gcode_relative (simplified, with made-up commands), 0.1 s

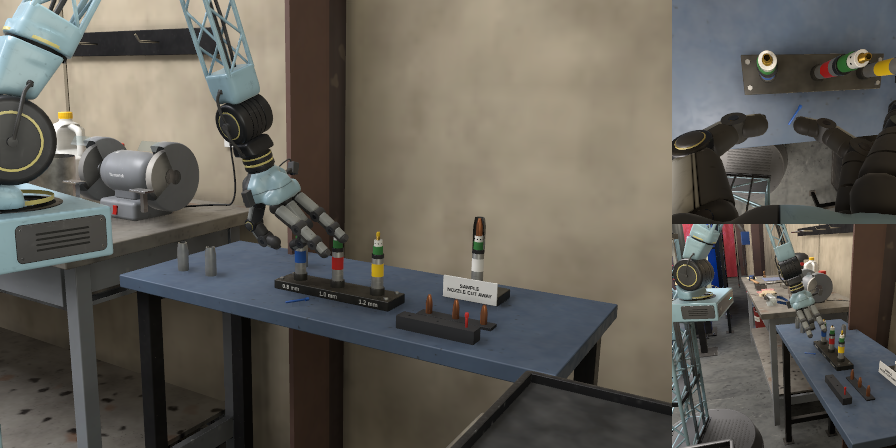R 569 -80 106, 32 -7 -95, 13 -99 11, 29, tips 0 -31 157, 30 125 157, 0 22 160, -30 124 157. Camera -339 -1160 449, 68 70 -20, 72 -69 0

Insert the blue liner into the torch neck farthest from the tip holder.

G91 G1 X0.5 Y-1.6 Z-1.4 A0.5 B-0.5 C-1.0 S23.8
M100 (thumb) 0.0 1.8 0.3
